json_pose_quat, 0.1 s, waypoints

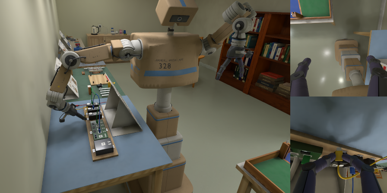R -52 -542 46, -29 61 -74, -90 -44 0, 13, tips 0 -14 146, 0 15 146. L 380 152 417, 0 0 -100, 0 -100 0, 126, tips 0 75 146, 0 -74 147. Base. Camera 1051 -572 705, -84 34 -43, 36 93 4
{"right": {"position": [-0.052, -0.542, 0.046], "rotation": [0.194, -0.790, 0.494, 0.306], "gripper": 0.013, "thumb": [0.000, -0.014, 0.146], "index": [0.000, 0.015, 0.146]}, "left": {"position": [0.380, 0.152, 0.417], "rotation": [0.000, -1.000, 0.000, 0.001], "gripper": 0.126, "thumb": [0.000, 0.075, 0.146], "index": [0.000, -0.074, 0.147]}, "base": [0.000, 0.000, 0.000]}

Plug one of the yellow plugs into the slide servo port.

{"right": {"position": [-0.049, -0.536, 0.048], "rotation": [0.193, -0.789, 0.490, 0.315], "gripper": 0.001, "thumb": [0.000, -0.009, 0.144], "index": [0.000, 0.007, 0.143]}, "left": {"position": [0.381, 0.152, 0.417]}, "base": [0.000, 0.000, 0.001]}
